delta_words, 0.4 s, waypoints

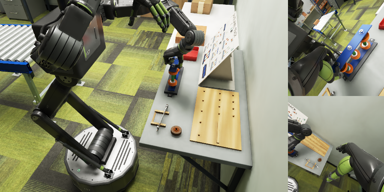R 3 318 706, 0 100 0, 96 0 -27, 96, tips 15 -12 123, 21 106 124, 4 106 125, -13 107 122, -28 104 102. L 124 653 946, 0 100 0, 78 0 -62, 12, tips 18 -27 107, 18 -65 107, 7 -43 67, -10 -40 59, -22 -40 53. Base. Camera 1599, -2 67 75, 100 3 0

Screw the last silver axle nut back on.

R right 0 tipaway 0 L right 1 down 1 near 1 ccw 24 close 1t500499499i500499500m499500506r500500504l501501506 B500500500
